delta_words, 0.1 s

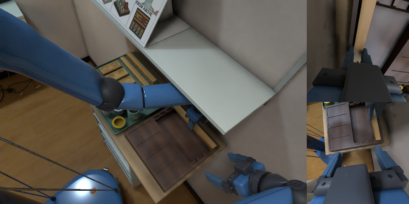R 242 614 181, -38 76 52, 80 0 59, 94. L 205 728 393, 1 100 -1, -80 0 -59, 23. Base. Camera 778, 4 83 56, 100 -5 0

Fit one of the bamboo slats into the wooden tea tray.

R right 0 L left 1 down 1 near 1 tipaway 0 close 10 B500500500
